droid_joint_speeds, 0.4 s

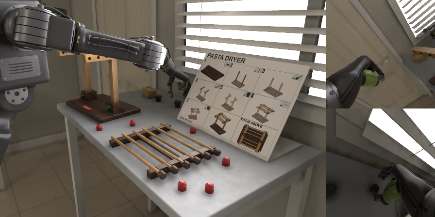R joints 74 26 -82 66 40 -76 80, 657 -212 59, -1 0 -100, 83 -56 -1, 49, tips 14 15 124, 23 78 125, 6 79 125, -10 40 66, -21 39 59. L joints 82 91 -61 117 -90 47 -170, 471 350 337, 40 -14 -91, -85 31 -42, 0, tips 14 -45 124, 17 -53 125, 6 -45 63, -10 -43 56, -22 -42 51. Torso joints 469. Base. Camera -296 -926 401, 72 61 -33, 65 -76 0

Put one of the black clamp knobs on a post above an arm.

[-0.08, -0.02, -0.01, -0.04, -0.06, 0.08, 0.04, 0.49, 0.000, 0.000, 0.000, 0.000, 0.000, 0.000, 0.000, 0.000, 0.000, 0.000, 0.000, 0.000, 0.000, 0.000, 0.000, 0.00, 0.00, 0.00, 0.00, 0.00, 0.00, 0.00, 1.00, 0.000, 0.000, 0.000, 0.000, 0.000, 0.000, 0.000, 0.000, 0.000, 0.000, 0.000, 0.000, 0.000, 0.000, 0.000, 0.000, 0.000, 0.000, 0.000]
